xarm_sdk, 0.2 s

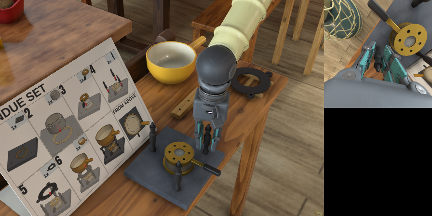R 506 221 78, 0 1 -100, 92 40 0, 26. Camera 216 824 770, 44 -61 -66, -81 -58 0
arm.set_servo_cartesian([506.1, 221.1, 78.2, 179.9, -0.3, 113.3])
arm.set_gripper_position(195)

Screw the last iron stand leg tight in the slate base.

arm.set_servo_cartesian([506.4, 220.5, 79.7, 179.8, 0.0, 116.7])
